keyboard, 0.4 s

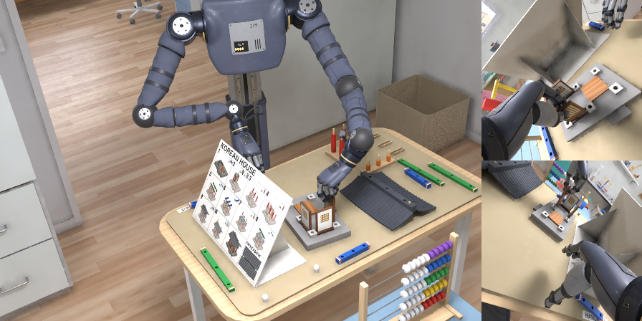R -56 1161 1726, 0 100 0, 44 0 -90, 96, tips 15 -12 123, 21 106 124, 4 106 125, -13 107 122, -28 104 102. L 186 1132 1481, 1 100 -2, 96 0 29, 3, tips 15 -38 125, 24 -57 126, 7 -55 125, -10 -43 56, -22 -41 51. Base. Camera 1263, -5 55 84, 100 9 0

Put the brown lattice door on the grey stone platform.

L> w2 x3
